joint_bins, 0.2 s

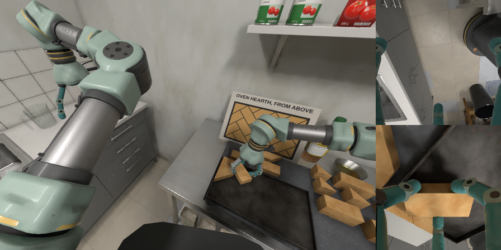R joints 94 39 -108 104 -113 85 46, 485 -181 105, -2 6 -100, -99 11 3, 56, tips 0 -36 146, 28 12 145, -37 21 147. L joints 111 -10 83 81 -63 -129 62, 485 434 379, 0 0 -100, 0 -100 0, 142, tips 0 82 147, 71 -41 147, -71 -41 147. Torso joints 485. Base. Camera 113 12 632, 77 11 -63, 14 -99 0

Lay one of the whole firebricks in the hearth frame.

127 127 128 127 128 127 128 75 128 128 128 128 128 128 128 128 128 128 128 128 128 128 128 128 255 128 128 128 128 128 128 128 128 128 128 128 128 128
